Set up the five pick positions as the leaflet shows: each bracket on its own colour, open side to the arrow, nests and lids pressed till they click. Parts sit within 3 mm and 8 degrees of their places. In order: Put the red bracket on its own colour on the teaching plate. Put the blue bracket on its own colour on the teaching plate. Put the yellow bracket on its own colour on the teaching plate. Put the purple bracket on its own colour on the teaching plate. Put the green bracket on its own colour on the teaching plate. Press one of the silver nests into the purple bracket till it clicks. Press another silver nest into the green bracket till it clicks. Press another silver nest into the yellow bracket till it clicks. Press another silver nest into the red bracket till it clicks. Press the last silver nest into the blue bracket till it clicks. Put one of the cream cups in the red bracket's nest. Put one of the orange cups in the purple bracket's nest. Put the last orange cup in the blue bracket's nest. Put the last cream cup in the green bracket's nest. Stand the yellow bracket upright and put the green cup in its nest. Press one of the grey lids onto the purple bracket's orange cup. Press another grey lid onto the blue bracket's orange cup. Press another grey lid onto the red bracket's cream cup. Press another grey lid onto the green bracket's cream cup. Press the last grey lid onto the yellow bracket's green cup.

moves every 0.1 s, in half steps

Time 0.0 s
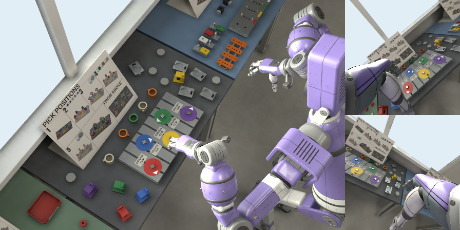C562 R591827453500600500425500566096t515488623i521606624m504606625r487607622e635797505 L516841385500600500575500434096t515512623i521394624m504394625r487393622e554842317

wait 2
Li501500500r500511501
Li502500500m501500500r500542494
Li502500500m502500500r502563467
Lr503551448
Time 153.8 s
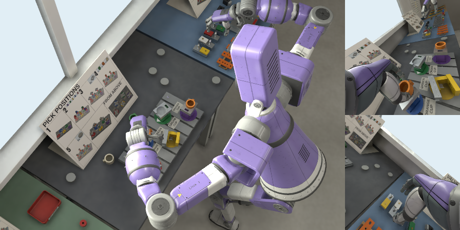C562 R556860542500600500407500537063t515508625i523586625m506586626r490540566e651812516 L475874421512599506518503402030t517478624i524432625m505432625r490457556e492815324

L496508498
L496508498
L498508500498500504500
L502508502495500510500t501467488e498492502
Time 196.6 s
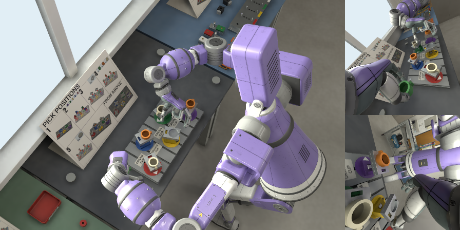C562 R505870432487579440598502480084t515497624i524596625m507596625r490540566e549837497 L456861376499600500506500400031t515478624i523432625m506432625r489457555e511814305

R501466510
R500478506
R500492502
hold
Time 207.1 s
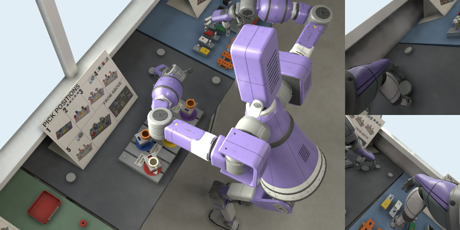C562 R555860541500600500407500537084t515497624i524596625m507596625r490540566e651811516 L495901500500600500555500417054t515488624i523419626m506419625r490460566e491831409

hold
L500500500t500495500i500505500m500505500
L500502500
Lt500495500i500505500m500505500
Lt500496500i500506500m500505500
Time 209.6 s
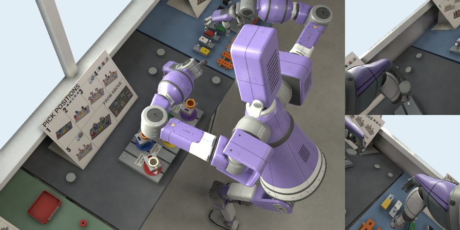C562 R556860541500600499407500537084t515497624i524596625m507596625r490540566e651811516 L506873484499600501574501433031t516478624i523431626m505432625r490458556e486814403

L559480409498462498500t504466488i498521493r500499499e496488492
L557480409498462498500e500492500
L557484409498462500500e504494508
L552492421498468500500e511482519
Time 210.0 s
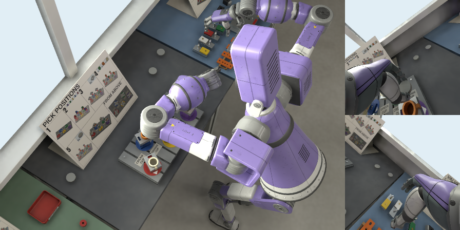C562 R555860541500600499407500537084t515497624i524596625m507596625r490540566e651811516 L517869466500600501588501453031t516478624i525432626m506432625r490457555e485813402

L541502442498476500500e511466521
L526514465496484500500e511474521
L513518485e507486514
L504516496e506496508
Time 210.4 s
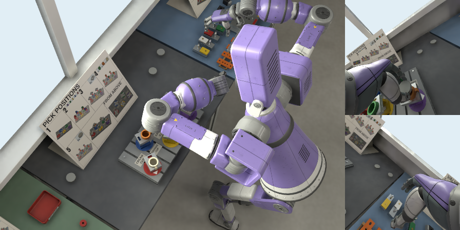C562 R555860541500600499407500537084t515497624i524596625m507596625r490540566e651811516 L523871458499600500593500464031t516478624i525432626m506432625r490457555e487808405

L502510498
hold
hold
hold
L500500500
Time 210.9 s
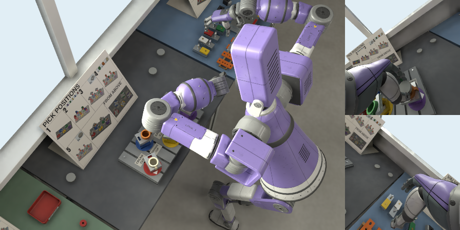C562 R555860541500600500407500537084t515497624i524596625m507596625r490540566e651810516 L523872458500600500593500464031t516478624i525432626m506432625r490457555e488808406

L500504496502500498500
L498508494504500498500
L498510494
L500510498502498500500
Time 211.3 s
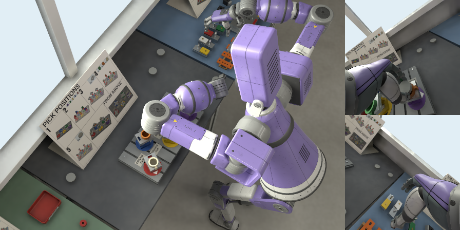C562 R555860541500600500407500537084t515497624i524596625m507596625r490540566e651810516 L523874457501600502593500464031t516478624i525432626m506432625r490457555e487809404

L500510500i496522492
L498510500
L498510500
L500510500
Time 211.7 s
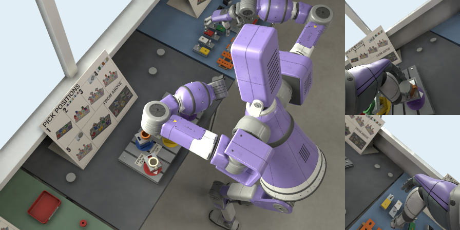C562 R555860541500600500407500537084t515497624i524596625m507596625r490540566e651810516 L523875457500600502593500464031t516479624i525432626m506433625r490457555e487810405

L500510500
L500512500
hold
Lm500513496
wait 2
L500506498t502482496i498511497m499507498
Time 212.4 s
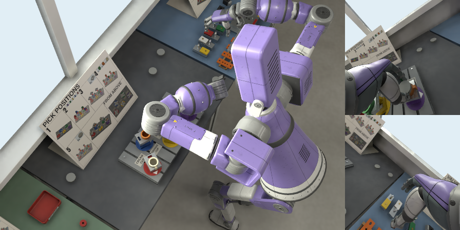C562 R556860541500600500407500537084t515497624i524596625m507596625r490540566e651810516 L523876457500600502593501464031t515479624i525433625m507433625r490457555e487811405

L500502498t500501500i500501500m499500500
L500502498i500499500m500499500
L500500500t500501500i500499500m500498500
Lt500501500i500498500m500498500
L500498500t500502500i500498500m500498500
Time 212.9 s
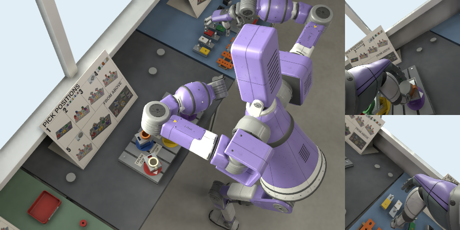C562 R555860541500600500407500537084t515497624i524596625m507596625r490540566e651810516 L523876457500600502593500464037t515482625i525430626m506430625r490457555e487811405

L500496500t500506500i499490500m500492500r500501504
L500494500t500507500i499489500m500490500r500501505
L500484500t500504500m500491500r500501506
L498474502500502500500i499497500r500501506
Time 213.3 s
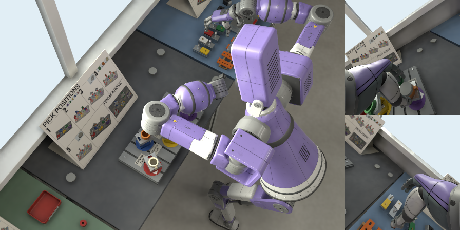C562 R555860541500600500407500537084t515497624i524596625m507596625r490540566e651810516 L523873457500600502593500464053t515488625i524419626m506420625r490458561e487810404

L491464512500504500500r500501505e500470494
L478460529500508500500
L459480556500516500500r500501502
L442504581500524500500
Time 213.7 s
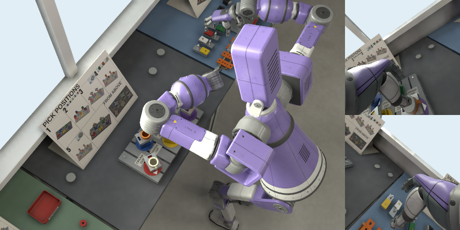C562 R556860541500600500407500537084t515497624i524596625m507596625r490540566e651810516 L517868466501600501590500456053t515488625i524419626m506419625r490460566e486805402

L433522593500528500500e500512502
L431530597500530500500e503516510
L433534597500530500500e507522518
L433536595502528500500e509530522
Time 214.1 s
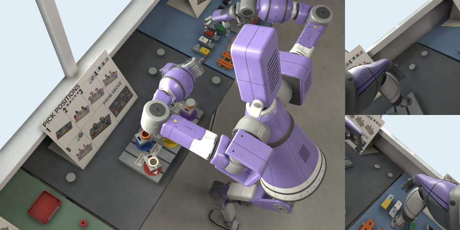C562 R556860541500600500407500537084t515497624i524596625m507596625r490540566e651810516 L503873486501600500579499438053t515488625i524419626m506419625r490460566e487808404

L433538593502528500500e513530527
L429536594502528502500
L433534591502528502500
L439538585502528502500
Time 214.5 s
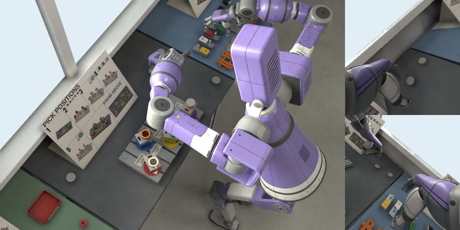C562 R555860541500600500407500537084t515497624i524596625m507596625r490540566e651810516 L488881506501600499564499423053t515488625i524419626m506419625r490460566e491815412

L450536572504522502500
L465536552504516502500e532548536
L480532531502510502500e525544523
L491528514e515534511
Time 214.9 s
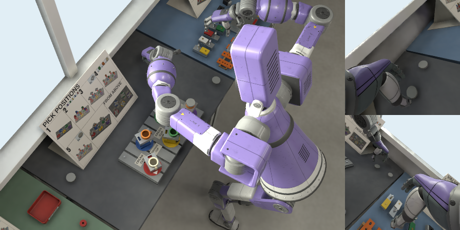C562 R555860541500600500407500537084t515497624i524596625m507596625r490540566e651811516 L481888515500600500556500417053t515488625i524419626m506419625r490460566e498824420

L498516506e508522502
L500512502e504516500
L500506500e502510498
Le500504498
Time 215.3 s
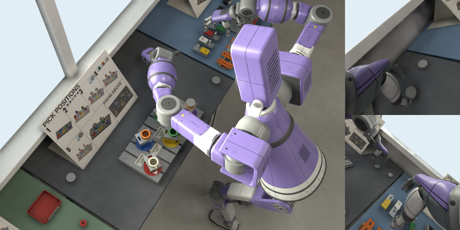C562 R555860541500600500407500537084t515497624i524596625m507596625r490540566e651811516 L481890515500600500556500417053t515488625i524419626m506419625r490460566e499828421

hold
hold
L500510500
L500524498
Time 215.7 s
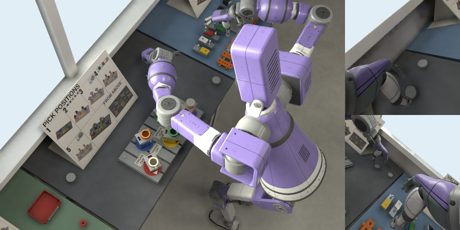C562 R556860541500600500407500537084t515497624i524596625m507596625r490540566e651811516 L481890515500600500556500417053t515488625i524419626m506419625r490460566e499828421

L500538498e508534498
L500542498
L500538500
L500526502
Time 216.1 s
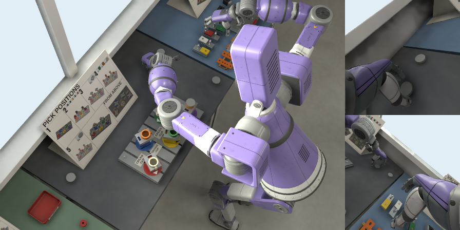C562 R555860541500600500407500537084t515497624i524596625m507596625r490540566e651811516 L481899515500600500556500417053t515488625i524419626m506419625r490460566e501835421

L500518500
L500510500
L500506500
hold
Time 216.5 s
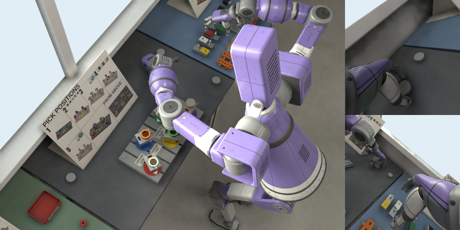C562 R555860541500600500407500537084t515497624i524596625m507596625r490540566e651811516 L481901515500600500556500417053t515488625i524419626m506419625r490460566e502836422

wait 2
Lt500495500i500505500m500505500
L498502500
Lt500495500i500505500m500505500
L500500500t500496500i500506500m500505500
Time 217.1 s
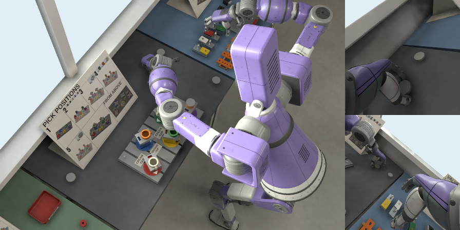C562 R555860541500600500407500537084t515497624i524596625m507596625r490540566e651811516 L481902515500600500556500417044t515483625i524424626m506424625r490460566e502836422

Lt500496500i500506500m500505500
Lt500496500i500506500m500505500
Lt500496500i500507500m500505500
Lt500500499i500502499m500505500
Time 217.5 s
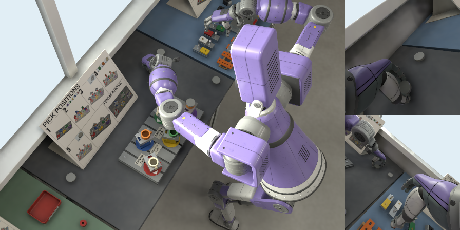C562 R555860541500600500407500537084t515497624i524596625m507596625r490540566e651811516 L481901515500600500556500417036t515481625i524430626m506430625r490460566e502836422

Lt500494499i499505499m500502500
Lt501479495i499510497m500506497r500499498
Lt503467490i498515496m500511495r500500497
Lt504464488i498518495m499514494r500500497
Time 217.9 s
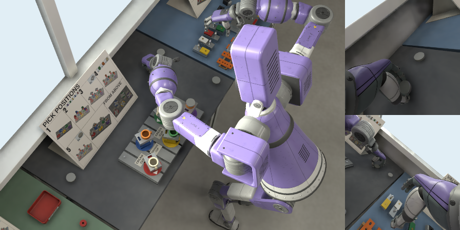C562 R555860541500600500407500537084t515497624i524596625m507596625r490540566e651811516 L481901515500600500556500417032t515479624i524431626m506431625r490460564e502836422

L500498500t503470491i498517495m499513495r500500497
L500488500t503476494i498514496m500510497r500500497
L502474500r500500497
L502458500r500500497
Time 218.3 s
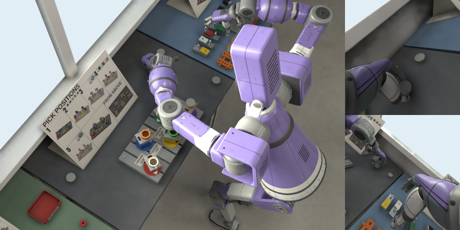C562 R555860541500600500407500537084t515497624i524596625m507596625r490540566e651811516 L481899515500600500556500417032t515478624i524431626m506431625r490460561e501835421

L500444494500502498500
L498436464500510498500r500499497
L496438428500516500500t503474493i498515496m500511496e430464416
L493450400500520500500t503471491i498517495m499513495e427468394
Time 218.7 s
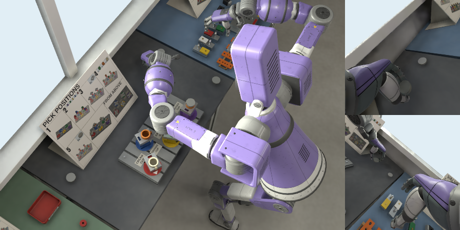C562 R555860541500600499407500537084t515497624i524596625m507596625r490540566e651811516 L481886508500600501551501414032t515478624i524431626m506431625r490459557e492829411

L492462385498524500500t504467489i497518494m499514494r500499499e436474381
L492474385498526498500t504466488i497519494m499515494e450482379
L490476381498526498500r500499499e461482374
L492480379498526498500m500514495r500499499e474488378
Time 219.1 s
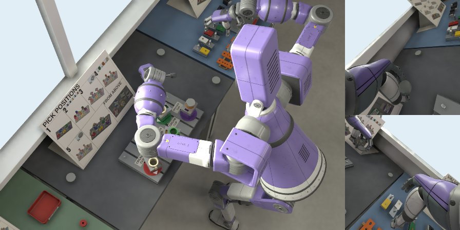C562 R555860541500600499407500537084t515497624i524596625m507596625r490540566e651811516 L479879483499600501535501406031t515478624i524431626m505432624r490458556e480824385

L494480382498526498500e486486379
L494482378498526498500e496484376
L494480378500526498500e506482376
L492478381500526498500
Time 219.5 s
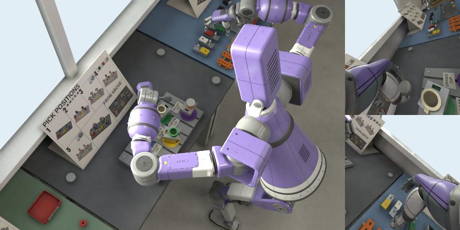C562 R555860541500600499407500537084t515497624i524596625m507596625r490540566e651810516 L478875457500600501516501401031t515478624i524431626m505432625r490457555e479821358

L492476383498526498500
L492478383498526498500
L492482381498524500500
L493488398498522500500
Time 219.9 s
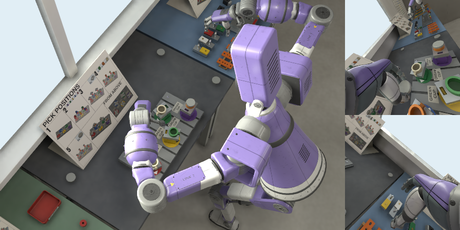C562 R555860541500600499407500537084t515497624i524596625m507596625r490540566e651810516 L476870432499600501498501400031t515478624i524431626m505432625r490457555e486819335

L496496420498518498500
L497510452
L497518478500504498500
L498516494t504470490i497518494m500512495
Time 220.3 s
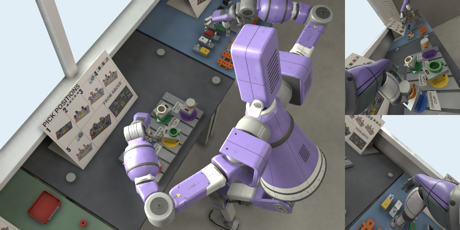C562 R556860541500600500407500537084t515497624i524596625m507596625r490540566e651810516 L475871421500600500490500401031t515478624i524431626m505432625r490457555e491819326

Lt503476494i498515496m501509497
L500502502
L500502500
Lt503475493
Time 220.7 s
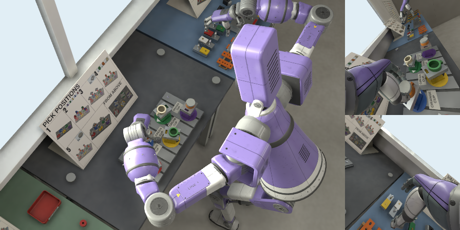C562 R555860541500600500407500537084t515497624i524596625m507596625r490540566e651810516 L475872421501600500490500401032t515479624i525431626m506432625r490457555e491819326

hold
hold
L500502504498500502500
L498506506498500504500
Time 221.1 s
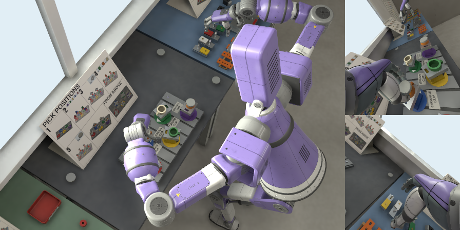C562 R555860541500600500407500537084t515497624i524596625m507596625r490540566e651810516 L475873421500600500490500401032t515479624i525431626m506432625r490457555e491819327

L498508504
L500508500
L500510500
L500510500
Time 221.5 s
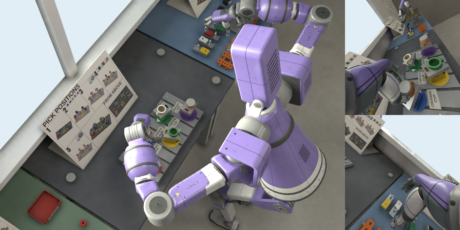C562 R555860541500600500407500537084t515497624i524596625m507596625r490540566e651810516 L475875421499600499490499401032t515479624i525431626m506432625r490457555e491820327

L500510500
L500510500
L500510500
L500512500t504473492m499510496
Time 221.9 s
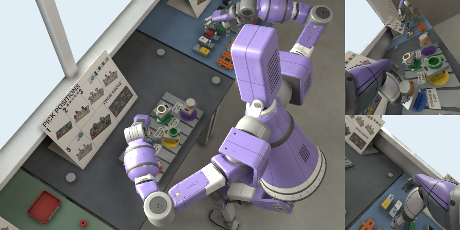C562 R556860541500600500407500537084t515497624i524596625m507596625r490540566e651810516 L475876421499600500490500401032t515479624i525431626m506432625r490457555e491820327

Lt505470491i497517495m499512496
Lt505467489i497518494m499513495
Lt505465488i497519494m500513495
hold
Lt504473492i497514496m500510497
L500504500t501491498i499505499m500503499
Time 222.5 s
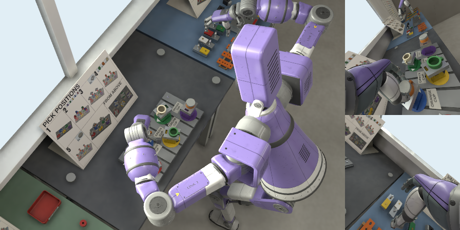C562 R556860541500600500407500537084t515497624i524596625m507596625r490540566e651810516 L475876421499600500490500401032t515479624i524431625m506432624r490457555e491820327

L500500500t500501500i500499500m499500500e498490502
L500500500t500501500m500499500e500494498
L500498500t500501500i500498500m500498500e500500500
L500498500t500501500i500498500m500497500e500498500
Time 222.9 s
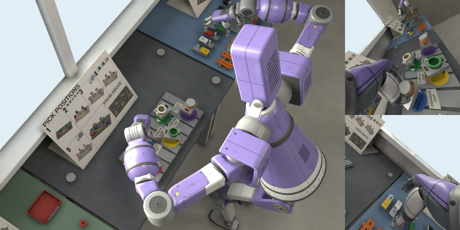C562 R555860541500600500407500537084t515497624i524596625m507596625r490540566e651811516 L475876422499600499490499401037t515482624i524429625m506430625r490457555e490820327

L500496500t500504500i500493500m500494500r500501502
L500494502t500508500i500490500m500490501r500501505
L500494500t500506500r500503506
L498484500t500503500i499496500m501495500r500502506
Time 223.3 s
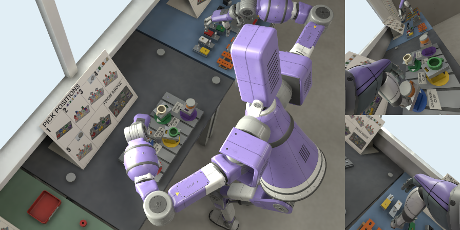C562 R555860541500600500407500537084t515497624i524596625m507596625r490540566e651810516 L475874422499600499490499401053t515488624i524420625m506421625r490459561e490819327

L494476498500498500500m501498500r500501505
L479468489500490500500t500499500r500500504
L457466478500480500500
L430472464502468500500
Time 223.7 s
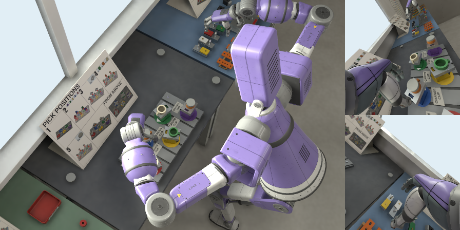C562 R556860541500600500407500537084t515497624i524596625m507596625r490540566e651810516 L469868418499600500500500400053t515487624i524419625m506419625r490460565e491817326

L408480453500460500500r500500501
L397488447500454500500
L397494449500454500500
L399498447500454500500
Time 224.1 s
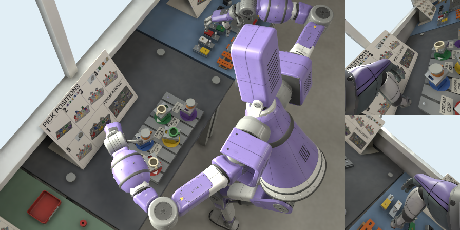C562 R555860541500600500407500537084t515497624i524596625m507596625r490540566e651810516 L447865407500600500532500405053t515487624i523419625m506419625r490460566e494817323

L401498449500454500500e498492502
L397494447500452502500
L397492447500454502500
L397492447500454502500
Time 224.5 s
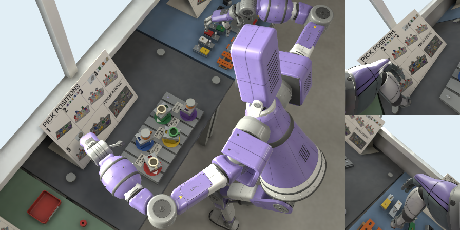C562 R556860541500600500407500537084t515497624i524596625m507596625r490540566e651811516 L425864396500600500563500422053t515487624i523419625m506419625r490460566e492816324

L393492446500454502500
L395496446498454502500
L402506451498454500500
L420530462500462502500
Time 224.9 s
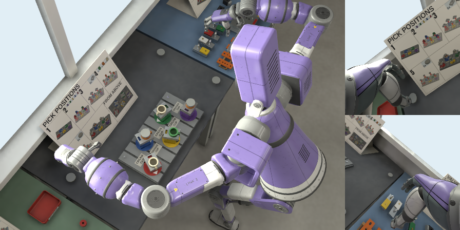C562 R555860541500600500407500537084t515497624i524596625m507596625r490540566e651811516 L404864385501600500585499447053t515487624i523419625m506419625r490460566e488816332

L437556471500470502500e484512537
L465580482500484502500
L488588493
L498584500498500502500
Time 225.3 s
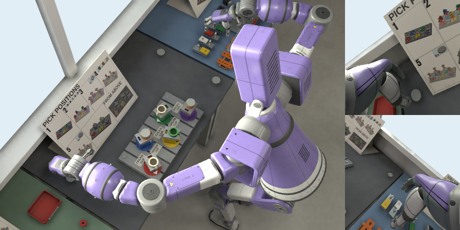C562 R555860541500600500407500537084t515497624i524596625m507596625r490540566e651811516 L397881381500600500590500456053t515487624i523419625m506419625r490460566e485821338

L500562502
L500544502
L500526502
L502516502
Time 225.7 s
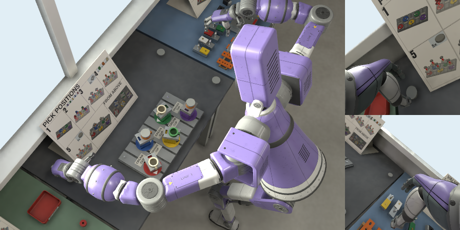C562 R555860541500600500407500537084t515497624i524596625m507596625r490540566e651811516 L397889382500600500590500456053t515487624i523419625m506419625r490460566e484825340

L502508502
hold
hold
hold
L500512500
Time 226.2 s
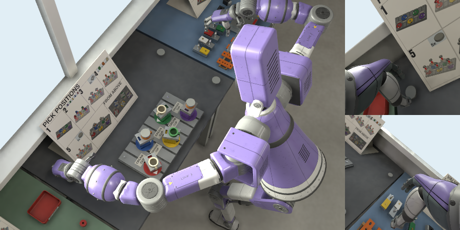C562 R555860541500600500407500537084t515497624i524596625m507596625r490540566e651811516 L397890382500600500590500456053t515487624i523419625m506419625r490460566e485826340

L500524502
L500536502
L502540500
L502538498
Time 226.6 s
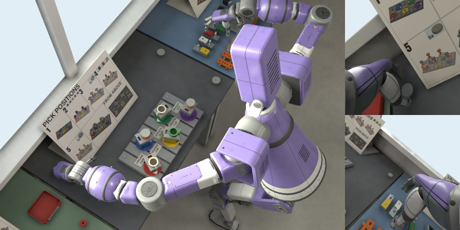C562 R555860541500600500407500537084t515497624i524596625m507596625r490540566e651811516 L398897382500600500590500456053t515487624i523419625m506419625r490460566e484829342

L498526498
L498516500
L500510502
hold
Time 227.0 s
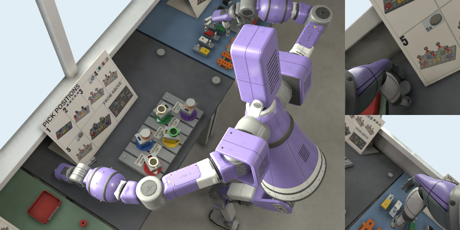C562 R555860541500600500407500537084t515497624i524596625m507596625r490540566e651811516 L397901382500600500590500456053t515487624i523419625m506419625r490460566e484831344

hold
hold
L500502500t500495500i500505500m500505500
hold
Lt500495500i500505500m500505500
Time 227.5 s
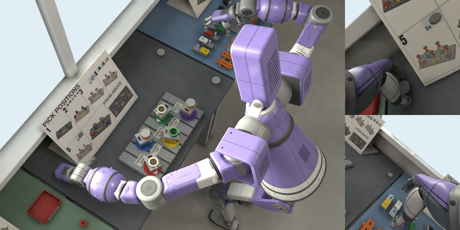C562 R555860541500600500407500537084t515497624i524596625m507596625r490540566e651811516 L397901382500600500590500456046t515484625i523423626m506423625r490460566e484831344

Lt500496500i500505500m500505500
Lt500496500i500505500m500505500
Lt500496500i500505500m500505500
Lt500496500i500505500m500505500
